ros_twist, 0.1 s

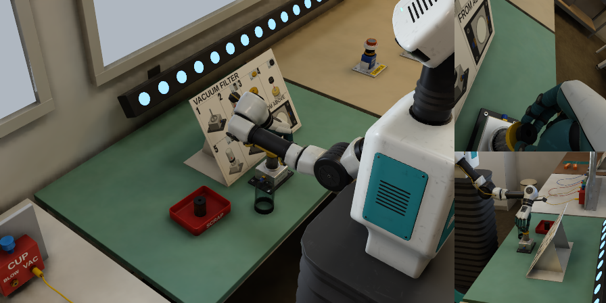R 511 -318 128, 1 0 -100, -24 -97 -1, 19, tips 16 30 124, 21 65 126, 4 63 125, -13 58 122, -28 60 109. Base. Camera -227 793 1161, 50 -60 -62, -77 -64 0

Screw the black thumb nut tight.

twist: {linear: {x: 0.001, y: -0.008, z: 0.005}, angular: {x: -0.04, y: 0.00, z: -0.74}}
gripper: {position: 0.004}
thumb: {thumb_x: 0.000, thumb_y: -0.070, thumb_z: 0.020}
index: {index_x: 0.010, index_y: 0.068, index_z: 0.014}
middle: {middle_x: -0.004, middle_y: 0.036, middle_z: 0.011}
ring: {ring_x: 0.000, ring_y: 0.000, ring_z: 0.000}
little: {little_x: 0.000, little_y: 0.000, little_z: 0.000}
cmd_vel: {linear: {x: 0.000, y: 0.000}, angular: {z: 0.00}}
